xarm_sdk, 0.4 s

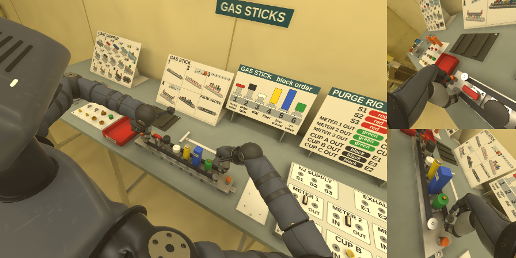R 514 -172 907, 0 0 -100, 65 76 0, 15, tips 15 26 124, 15 68 126, 7 44 74, -10 40 66, -21 39 59. L 466 182 926, 1 -1 -100, -47 -88 0, 15, tips 15 -25 124, 15 -68 126, 7 -43 74, -10 -40 66, -21 -39 59. Base. Camera 32 -277 1520, 67 34 -66, 52 -85 8
right.set_servo_cartesian([514.2, -172.0, 907.2, 179.8, 0.2, 139.6])
right.set_gripper_position(133)
right.move_thumb(15.1, 25.7, 124.1)
right.move_index(15.2, 67.8, 125.7)
right.move_middle(6.7, 43.7, 73.8)
right.move_ring(-10.2, 40.0, 66.2)
right.move_little(-21.3, 39.5, 59.1)
left.set_servo_cartesian([466.2, 182.3, 925.5, 179.8, -0.7, -28.1])
left.set_gripper_position(133)
left.move_thumb(14.6, -25.4, 124.5)
left.move_index(15.3, -67.8, 125.7)
left.move_middle(6.5, -43.1, 73.9)
left.move_ring(-10.2, -40.4, 66.2)
left.move_little(-21.1, -39.2, 59.5)
base.move(0.0, 0.0, 0.0)

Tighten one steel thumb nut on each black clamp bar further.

right.set_servo_cartesian([513.6, -171.8, 907.7, 179.8, 0.0, 157.6])
right.set_gripper_position(76)
right.move_thumb(15.1, 29.7, 124.1)
right.move_index(15.2, 61.8, 125.7)
right.move_middle(6.6, 43.5, 73.9)
right.move_ring(-10.2, 39.9, 66.2)
right.move_little(-21.0, 39.6, 59.0)
left.set_servo_cartesian([462.7, 183.2, 908.7, 180.1, -0.3, -17.3])
left.set_gripper_position(66)
left.move_thumb(14.7, -30.6, 124.5)
left.move_index(15.3, -61.6, 125.7)
left.move_middle(6.5, -43.2, 73.8)
left.move_ring(-10.3, -40.5, 66.3)
left.move_little(-20.8, -39.2, 59.5)
base.move(0.1, 0.0, 0.0)
